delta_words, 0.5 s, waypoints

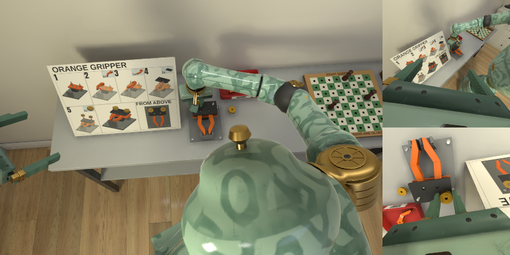R 11 910 468, 0 100 0, -99 0 -16, 28. L -329 527 194, 55 57 60, 67 13 -73, 110. Base. Camera 993, -1 93 38, 100 1 0

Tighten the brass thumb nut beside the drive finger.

R up 1 cw 38 open 10 L right 0 ccw 1 B500500500
